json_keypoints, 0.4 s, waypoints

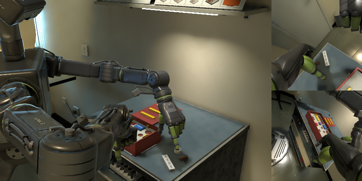R 320 -145 106, 1 1 -100, 37 93 1, 24, tips 15 20 124, 15 74 125, 7 44 74, -10 40 66, -22 39 60. L 505 -103 101, 0 0 -100, -20 98 0, 72, tips 15 12 123, 15 -106 124, 6 -43 75, -10 -40 66, -21 -39 60. Base. Camera 202 -884 640, 21 90 -38, 97 -24 -2
{"right": {"points": [318.8, -145.7, 225.8, 312.0, -165.2, 105.6, 328.0, -124.2, 106.1], "thumb": [15.0, 19.6, 124.3], "index": [15.1, 73.6, 125.3], "middle": [6.7, 43.7, 73.7], "ring": [-9.8, 39.8, 65.8], "little": [-21.7, 39.3, 59.5]}, "left": {"points": [504.8, -102.7, 220.8, 495.4, -57.8, 100.8, 513.7, -147.7, 100.8], "thumb": [15.1, 12.3, 123.0], "index": [15.3, -105.6, 123.7], "middle": [6.4, -43.3, 74.7], "ring": [-9.6, -39.9, 66.4], "little": [-21.0, -39.1, 59.8]}, "base": [0.0, 0.0, 0.000]}

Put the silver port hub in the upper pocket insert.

{"right": {"points": [321.0, -145.7, 225.1, 313.7, -165.6, 105.0, 329.6, -125.1, 105.2], "thumb": [15.1, 18.9, 124.3], "index": [15.1, 73.7, 125.2], "middle": [6.6, 43.7, 73.8], "ring": [-9.9, 39.8, 65.8], "little": [-21.2, 39.3, 58.9]}, "left": {"points": [497.1, -128.7, 167.9, 497.1, -84.2, 47.5, 496.7, -175.5, 48.3], "thumb": [15.0, 12.0, 123.1], "index": [15.6, -105.7, 124.2], "middle": [6.4, -43.3, 74.6], "ring": [-9.7, -39.6, 67.1], "little": [-20.7, -39.2, 59.8]}}
